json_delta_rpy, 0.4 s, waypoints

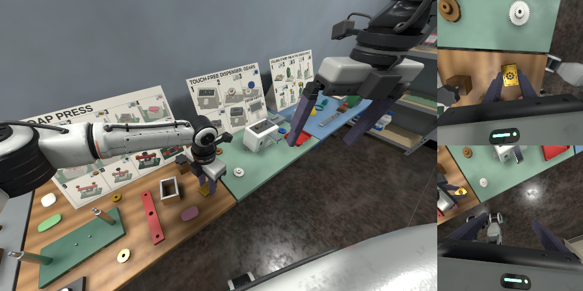R 321 -330 1047, 0 0 -100, -28 -96 0, 128. L 426 -71 795, 0 0 -100, -87 -49 0, 40. Base. Camera 148 -25 1278, 68 -22 -70, -30 -95 0

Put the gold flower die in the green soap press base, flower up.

{"left": {"position": {"x": -6.7, "y": 8.3, "z": 19.9}, "grip": 0.23}}
